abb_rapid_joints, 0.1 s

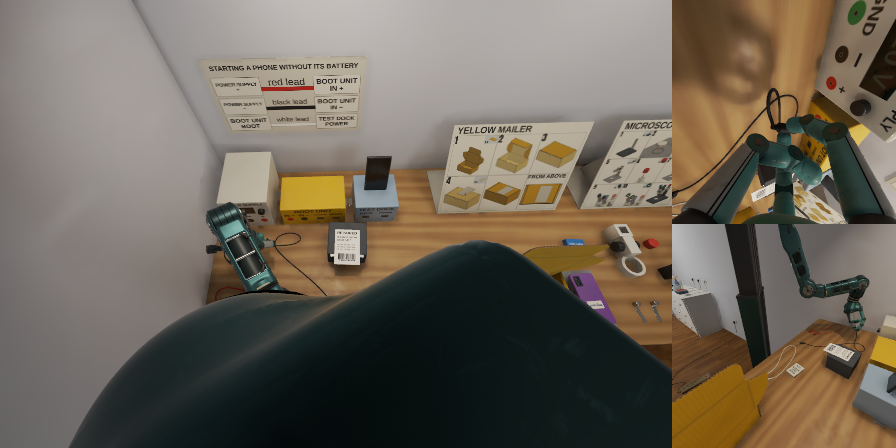R joints 9 15 89 9 -109 63, 476 -111 90, 17 -47 -87, 30 -82 49, 19, tips 0 29 103, 11 6 150, -11 6 151. Torso joints 745. Base. Head -42 62. Camera 78 -43 861, 35 -31 -88, -67 -74 0
MoveAbsJ [9.2,14.7,88.9,9.5,-108.5,63.5], vmax, fine, tool0;
g_MoveTo 19.0;
Set_thumb [0.0,28.8,103.4];
Set_index [10.6,6.1,150.4];
Set_middle [-10.7,6.1,151.0];
Set_torso [744.7];
Set_base [0.0,0.0,0.0];
Set_head [-41.9,61.9];

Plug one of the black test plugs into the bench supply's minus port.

MoveAbsJ [8.7,17.8,84.7,8.6,-108.7,54.6], vmax, fine, tool0;
g_MoveTo 4.1;
Set_thumb [0.0,28.7,103.5];
Set_index [-0.3,0.2,143.8];
Set_middle [0.0,-0.6,144.8];
Set_base [-0.2,0.0,0.0];
Set_head [-41.8,61.9];
